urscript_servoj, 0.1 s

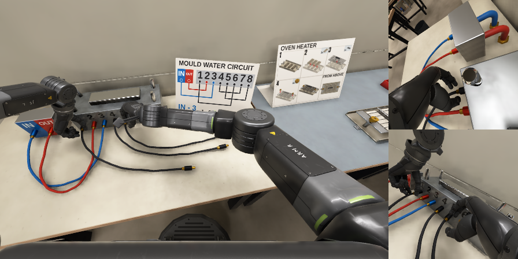R joints 69 -9 -93 63 -152 32 -106, 502 288 88, 9 46 -88, 80 49 34, 34, tips 14 23 125, 24 71 125, 6 72 125, -10 40 66, -21 39 60. L joints 96 57 -122 74 -96 80 -41, 473 499 55, 15 -22 -96, 47 -84 26, 26, tips 15 -27 124, 24 -67 125, 6 -67 125, -10 -40 66, -22 -39 60. Torso joints 365. Base. Head 0 52. Camera 70 4 589, 61 0 -79, 0 -100 0
servoj([1.2117, -0.1629, -1.6169, 1.1079, -2.6579, 0.5506, -1.8579]) # right
rq_move(166) # right
set_thumb([0.014, 0.023, 0.125]) # right
set_index([0.024, 0.071, 0.125]) # right
set_middle([0.006, 0.072, 0.125]) # right
set_ring([-0.010, 0.040, 0.066]) # right
set_little([-0.021, 0.039, 0.060]) # right
servoj([1.6766, 0.9929, -2.1233, 1.2872, -1.6697, 1.3998, -0.7212]) # left
rq_move(187) # left
set_thumb([0.015, -0.027, 0.124]) # left
set_index([0.024, -0.067, 0.125]) # left
set_middle([0.006, -0.067, 0.125]) # left
set_ring([-0.010, -0.040, 0.066]) # left
set_little([-0.022, -0.039, 0.060]) # left
set_torso([0.365])
set_base([0.000, 0.000, 0.0000])
set_head([-0.0007, 0.9090])

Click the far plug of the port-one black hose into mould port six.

set_thumb([0.015, 0.023, 0.125]) # right
set_index([0.024, 0.072, 0.126]) # right
set_middle([0.006, 0.071, 0.126]) # right
servoj([1.6883, 0.9967, -2.1206, 1.2906, -1.6692, 1.4120, -0.7255]) # left
rq_move(185) # left
set_thumb([0.015, -0.026, 0.124]) # left
set_index([0.024, -0.068, 0.125]) # left
set_ring([-0.010, -0.041, 0.066]) # left
set_base([0.000, 0.000, -0.0001])
